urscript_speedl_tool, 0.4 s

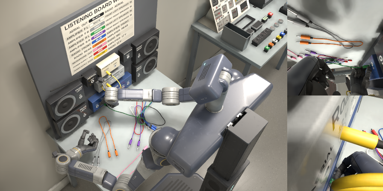R -201 1474 1093, -61 79 4, 61 43 67, 1, tips 18 35 107, 18 57 109, 6 45 62, -10 43 56, -22 42 51. L -237 1400 863, 30 -27 92, -46 -88 -11, 12, tips 17 -28 106, 17 -67 108, 6 -43 74, -10 -40 66, -21 -40 59. Base. Camera 1571, 2 79 62, 100 -2 0

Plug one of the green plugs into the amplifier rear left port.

speedl(in_tool([-0.017, 0.005, -0.004, 0.00, 0.00, 0.00]), a=5) # right
rq_move(255) # right
set_thumb([0.000, 0.000, 0.000]) # right
set_index([0.000, 0.000, 0.000]) # right
set_middle([0.000, 0.000, 0.000]) # right
set_ring([0.000, 0.000, 0.000]) # right
set_little([0.000, 0.000, 0.000]) # right
speedl(in_tool([0.001, 0.000, 0.000, 0.00, 0.00, 0.00]), a=5) # left
rq_move(224) # left
set_thumb([0.000, 0.000, 0.000]) # left
set_index([0.000, 0.000, 0.000]) # left
set_middle([0.000, 0.000, 0.000]) # left
set_ring([0.000, 0.000, 0.000]) # left
set_little([0.000, 0.000, 0.000]) # left
set_base([0.001, 0.000, 0.000])
